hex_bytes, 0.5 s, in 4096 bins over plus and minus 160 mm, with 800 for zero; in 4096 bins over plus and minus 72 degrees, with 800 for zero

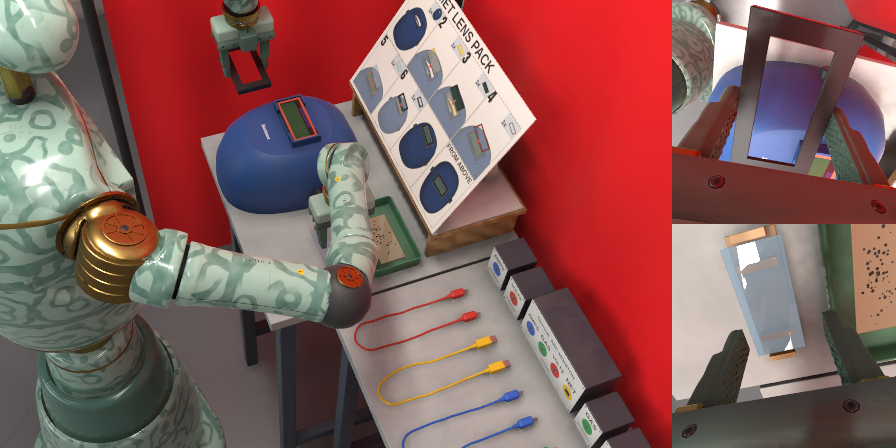R 58 1301 901, 1 100 0, 94 -1 35, 59. L -133 1174 1217, 0 100 0, 93 0 36, 66. Base. Camera 2249, 3 81 58, 100 -4 0

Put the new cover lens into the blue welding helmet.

7F37AC81C8107FC80675E8008008008008008007D1800800800
